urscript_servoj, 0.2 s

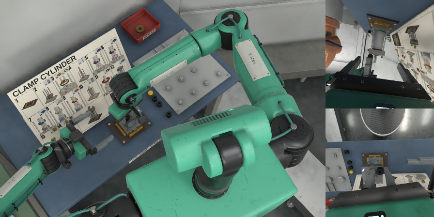R joints 81 15 -99 108 -102 82 -106, 450 36 151, 0 1 -100, -35 94 0, 27. L joints 44 64 -84 114 -5 21 54, 464 134 137, 26 -94 -21, 96 26 0, 110. Torso joints 766. Base. Camera -90 230 1436, 36 -22 -91, -46 -89 4
servoj([1.4141, 0.2594, -1.7259, 1.8878, -1.7846, 1.4287, -1.8445]) # right
rq_move(192) # right
servoj([0.7661, 1.1085, -1.4699, 1.9814, -0.0842, 0.3650, 0.9487]) # left
rq_move(1) # left
set_torso([0.766])
set_base([0.000, 0.000, 0.0000])

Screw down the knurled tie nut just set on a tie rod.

servoj([1.4135, 0.2585, -1.7269, 1.8873, -1.7838, 1.4283, -1.8533]) # right
set_base([0.000, 0.000, 0.0002])
